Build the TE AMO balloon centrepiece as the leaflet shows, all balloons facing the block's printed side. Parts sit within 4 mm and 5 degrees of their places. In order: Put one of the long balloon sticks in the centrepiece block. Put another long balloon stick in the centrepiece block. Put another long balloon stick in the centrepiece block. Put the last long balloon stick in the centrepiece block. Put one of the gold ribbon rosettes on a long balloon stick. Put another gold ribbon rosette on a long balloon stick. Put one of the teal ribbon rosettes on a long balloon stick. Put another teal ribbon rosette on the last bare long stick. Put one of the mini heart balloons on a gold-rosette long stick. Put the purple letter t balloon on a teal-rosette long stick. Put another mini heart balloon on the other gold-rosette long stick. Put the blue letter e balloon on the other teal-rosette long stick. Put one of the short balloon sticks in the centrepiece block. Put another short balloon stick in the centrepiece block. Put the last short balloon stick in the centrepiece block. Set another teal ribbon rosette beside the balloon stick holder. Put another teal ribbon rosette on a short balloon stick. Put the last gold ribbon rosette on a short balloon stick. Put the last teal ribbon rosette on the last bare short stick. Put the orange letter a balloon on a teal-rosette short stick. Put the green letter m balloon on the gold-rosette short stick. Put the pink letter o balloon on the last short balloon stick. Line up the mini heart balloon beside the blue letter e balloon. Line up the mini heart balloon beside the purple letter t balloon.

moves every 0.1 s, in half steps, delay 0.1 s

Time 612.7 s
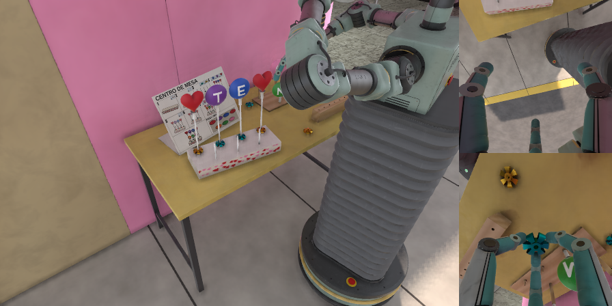C542 R584714595500600500430500571037t500475646i523514646m477514646e644619607 L553613455499600500567501574142t500582647i571459647m429459647e540581392

R472498468 B499483500
R472498470 B499484500
R472498470 B499484500
R474498470 B499484500
R474498470 B499484500
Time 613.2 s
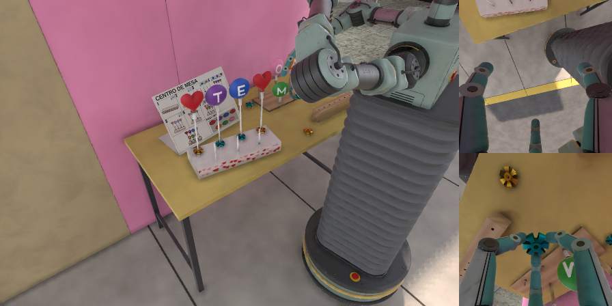C542 R584714595500600500430500571037t500475646i523514646m477514646e643619609 L559613461499600500567501574142t500582647i571459647m429459647e547581398

R474498470 B499484500
R474496470 B499485500
R474496472 B499485500
R474496472 B499485499
R476498471 B499485500
